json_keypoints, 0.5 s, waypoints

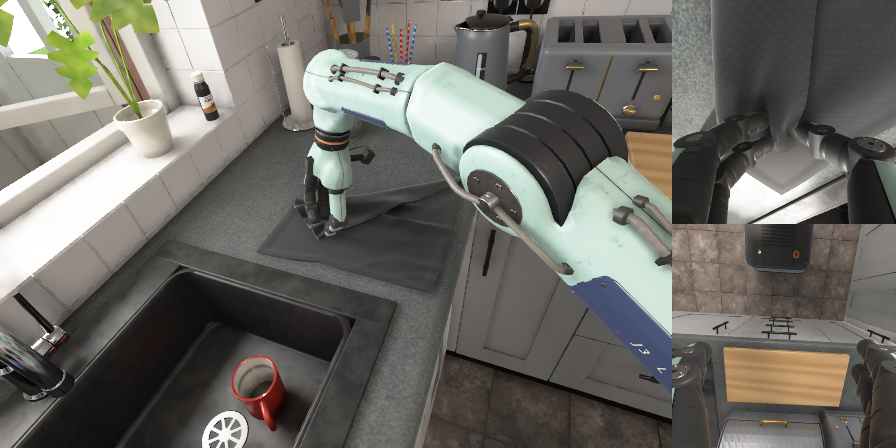R 528 65 1260, 0 0 -100, 0 100 0, 152, tips 0 -92 177, 15 90 178, -15 90 178. L 408 873 944, -11 18 -98, -68 -74 -6, 26, tips 0 25 177, 15 -25 178, -15 -23 178. Camera -76 560 1449, 64 38 -67, 40 -91 -13
{"right": {"points": [527.5, 64.4, 1379.6, 527.4, -21.5, 1259.4, 527.7, 150.8, 1259.7], "thumb": [0.0, -91.8, 176.7], "index": [15.2, 90.1, 178.2], "middle": [-15.2, 90.1, 178.2]}, "left": {"points": [421.4, 851.0, 1061.2, 392.3, 855.9, 942.6, 423.6, 890.0, 945.4], "thumb": [0.0, 24.9, 176.9], "index": [15.2, -25.3, 178.5], "middle": [-15.2, -22.7, 178.5]}}

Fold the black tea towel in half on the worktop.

{"right": {"points": [527.9, 64.7, 1379.4, 527.7, -21.3, 1259.3, 528.0, 151.0, 1259.5]}, "left": {"points": [428.9, 858.3, 1060.5, 404.8, 869.1, 942.8, 421.7, 887.5, 943.7], "thumb": [0.0, 13.4, 176.9], "index": [15.2, -14.6, 178.5], "middle": [-15.2, -11.4, 178.6]}}
